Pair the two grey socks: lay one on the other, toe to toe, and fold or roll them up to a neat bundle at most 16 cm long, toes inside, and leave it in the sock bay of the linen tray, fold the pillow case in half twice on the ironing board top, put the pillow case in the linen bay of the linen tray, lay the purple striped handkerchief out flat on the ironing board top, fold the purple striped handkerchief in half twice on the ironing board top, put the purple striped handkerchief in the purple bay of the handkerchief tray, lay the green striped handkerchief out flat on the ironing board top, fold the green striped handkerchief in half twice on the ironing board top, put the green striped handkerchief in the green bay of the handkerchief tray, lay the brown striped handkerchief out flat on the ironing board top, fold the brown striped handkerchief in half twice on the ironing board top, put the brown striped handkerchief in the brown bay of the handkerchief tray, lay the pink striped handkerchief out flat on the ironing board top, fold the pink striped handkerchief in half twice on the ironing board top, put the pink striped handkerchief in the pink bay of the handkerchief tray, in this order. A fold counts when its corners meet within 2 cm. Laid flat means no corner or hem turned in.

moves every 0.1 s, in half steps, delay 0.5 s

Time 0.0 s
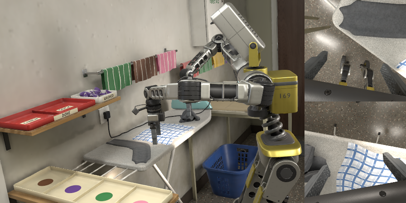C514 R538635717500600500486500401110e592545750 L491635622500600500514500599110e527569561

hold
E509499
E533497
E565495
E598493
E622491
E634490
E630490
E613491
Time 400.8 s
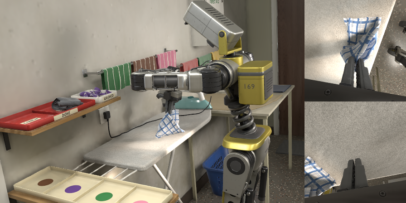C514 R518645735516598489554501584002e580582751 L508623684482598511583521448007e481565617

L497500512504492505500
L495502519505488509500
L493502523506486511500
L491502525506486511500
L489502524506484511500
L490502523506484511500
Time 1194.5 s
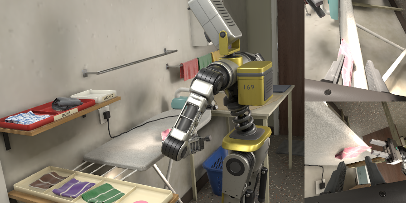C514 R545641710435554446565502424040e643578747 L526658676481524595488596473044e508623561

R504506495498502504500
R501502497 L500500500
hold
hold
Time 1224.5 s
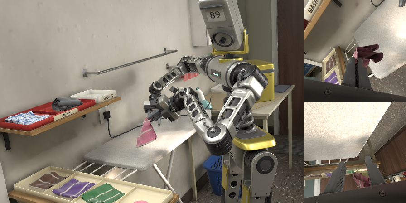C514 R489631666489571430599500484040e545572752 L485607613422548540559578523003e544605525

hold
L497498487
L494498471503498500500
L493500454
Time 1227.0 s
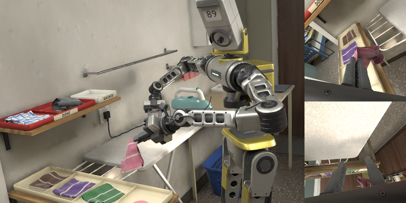C514 R489631666489571430599500484040e545572752 L472610551417542537555573540003e582580498

L486516445507496499500
L484522449507496499500
L485530453507494499500
L485538460508496501500
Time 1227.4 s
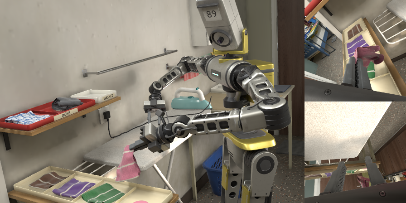C514 R489631666489571430599500484040e545572752 L469612537416541536554571546003e584578498

L487534469507496499500
L492524478504498499500
L495510488
hold
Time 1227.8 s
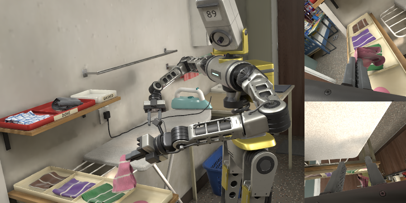C514 R489631666489571430599500484040e545572752 L465617525415539536553568551003e583582499

hold
hold
L500500500
hold
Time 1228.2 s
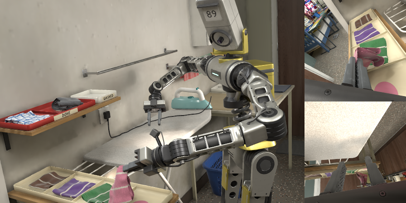C514 R489631666489571430599500484040e545572752 L463623520415538536552566554003e581588500

hold
hold
hold
hold
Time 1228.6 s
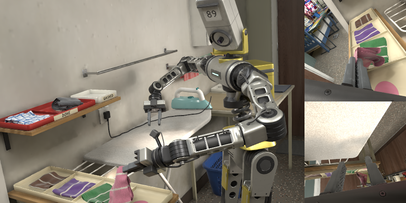C514 R489631666489571430599500484040e545572752 L463623520415538536552566554003e581587500

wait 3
L501500494502500499500
L503500487503498497500
L506504482503498497500
L509506480505498496500
L512510483503500495500
L513514487502502493500
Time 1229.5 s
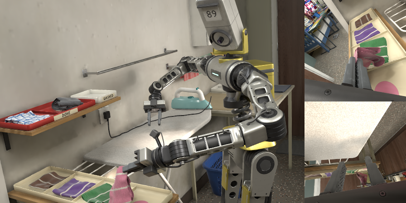C514 R489631666489571430599500484040e545572752 L463623519415538536552566554003e581588500

L516518492498502491500e503488497
L519518492497502490500
L522516495495504491500
L523514497494506489500
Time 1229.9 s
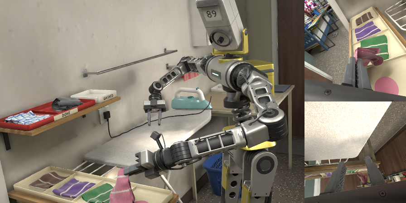C514 R489631666489571430599500484040e545572752 L465624516416540536554563557003e582587500

L523514499492508491500
L521514501491508492500
L520514499491510492500
L519512498492510494500
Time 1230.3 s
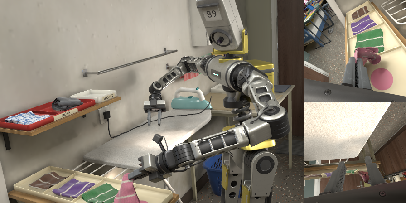C514 R489631666489571430599500484040e545572752 L469628514419546537559560554003e583585499

L514510499493508495500
L508508501496504495500
L503504500497502497500
hold
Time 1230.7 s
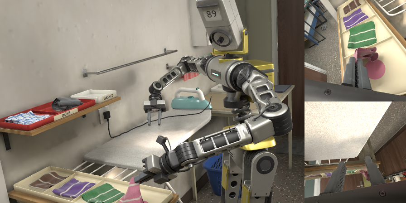C514 R489631666489571430599500484040e545572752 L474631514425554539566559546003e585583499

hold
hold
L497496503503498500500
L493490504504498502500
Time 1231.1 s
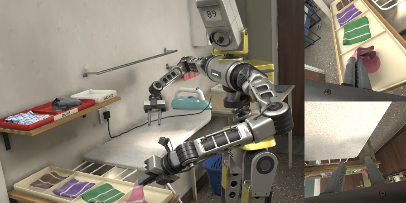C514 R489631666489571430599500484040e545572752 L476633513428557540570559541003e585582499

L490486503505496503500
L487484503508494504500
L482488507508494504500
L478494511508494504500
L477498513508494504500
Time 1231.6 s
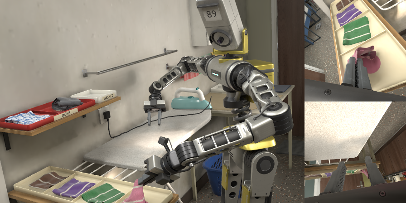C514 R489631666489571430599500484040e545572752 L476632514428556540569559542003e585583499

L480500511510494502500
L489506506507496499500
L497512503505498496500
L501518502503498495500
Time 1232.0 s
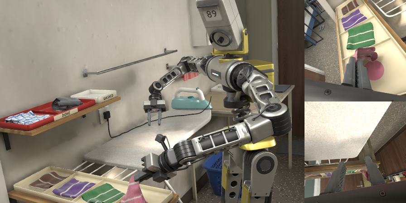C514 R489631666489571430599500484040e545572752 L472629515424552540565558549003e583584499

L503520500502500493500
L509522498498502491500
L513518497495504491500
L516512497496504493500
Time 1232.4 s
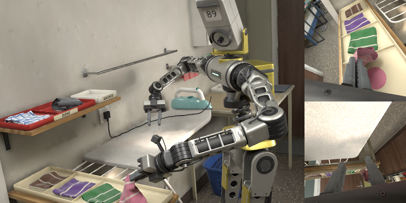C514 R489631666489571430599500484040e545572752 L469630517423550540564555554003e581586500

L512508498498504494500
L507504499
L502500499499500498500
hold
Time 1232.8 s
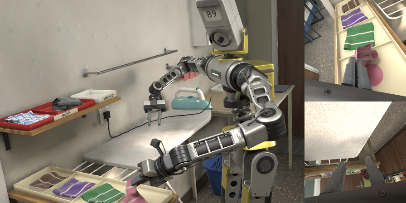C514 R489631666489571430599500484040e545572752 L471635517427555541568552552003e581587500

hold
hold
hold
L504502502497502500500
